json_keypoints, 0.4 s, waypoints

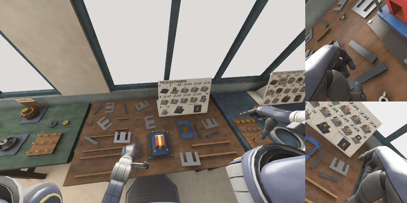R 284 -485 1119, 0 0 -100, 100 8 0, 72, tips 15 -12 123, 15 105 124, 6 43 74, -10 40 66, -21 39 60. L 282 93 829, 0 0 -100, -100 5 0, 16, tips 17 -25 106, 17 -69 108, 7 -44 74, -10 -40 66, -21 -39 59. Base. Camera 108 -10 1540, 65 -7 -76, -10 -99 0
{"right": {"points": [283.1, -484.8, 1238.5, 237.8, -488.3, 1118.3, 329.2, -480.8, 1118.7], "thumb": [15.3, -12.4, 123.0], "index": [15.4, 105.2, 123.9], "middle": [6.0, 43.4, 74.3], "ring": [-9.8, 40.1, 65.9], "little": [-21.2, 38.9, 59.7]}, "left": {"points": [282.4, 93.1, 948.8, 264.0, 94.2, 828.9, 300.1, 92.6, 828.8], "thumb": [16.7, -25.3, 106.4], "index": [17.1, -69.1, 108.1], "middle": [6.6, -43.7, 73.9], "ring": [-10.4, -39.9, 66.1], "little": [-21.0, -39.3, 59.3]}, "base": [0.0, 0.0, 0.000]}

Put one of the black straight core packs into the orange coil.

{"right": {"points": [283.2, -484.9, 1238.4, 238.0, -488.5, 1118.3, 329.1, -481.0, 1118.6], "thumb": [15.4, -12.4, 123.2], "index": [15.1, 105.3, 123.7], "middle": [5.9, 43.0, 75.1], "ring": [-9.7, 40.2, 66.5], "little": [-20.6, 38.9, 60.0]}, "left": {"points": [284.7, 92.9, 915.5, 267.1, 93.4, 795.4, 302.7, 91.4, 795.5], "thumb": [16.7, -25.1, 106.4], "index": [17.0, -68.7, 108.2], "middle": [6.6, -43.7, 74.0], "ring": [-10.4, -39.8, 66.2], "little": [-20.7, -39.4, 59.4]}, "base": [0.1, 0.0, 0.000]}
